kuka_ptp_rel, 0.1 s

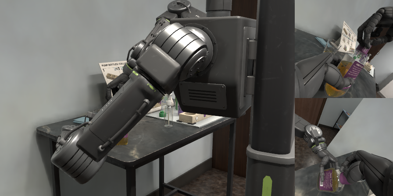R joints 119 33 -127 134 52 -57 98, 427 -64 156, -1 0 -100, 95 30 -1, 0, tips 8 46 95, 18 41 100, 5 51 102, -8 36 47, -18 35 42. L joints 36 28 -61 85 127 -43 -8, 428 -64 62, -60 -77 -23, -78 62 -3, 37, tips 18 -16 105, 17 -67 106, 2 -64 106, -11 -61 102, -23 -56 92. Torso joints 652. Base. Camera -190 805 397, 48 -85 -20, -87 -49 -1

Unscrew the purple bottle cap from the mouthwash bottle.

R: PTP_REL {A1 0.24, A2 0.77, A3 -0.48, A4 -0.20, A5 -0.03, A6 2.26, A7 -3.08}
R: SET_thumb({thumb_x -0.4, thumb_y -5.3, thumb_z 2.8})
R: SET_index({index_x 0.3, index_y 2.1, index_z 1.1})
R: SET_middle({middle_x 0.2, middle_y 2.3, middle_z 1.3})
L: GRIP(21.6)
L: SET_thumb({thumb_x -1.8, thumb_y 3.8, thumb_z 4.5})
L: SET_index({index_x 0.0, index_y -4.0, index_z 2.1})
L: SET_middle({middle_x 0.0, middle_y -1.0, middle_z 0.2})
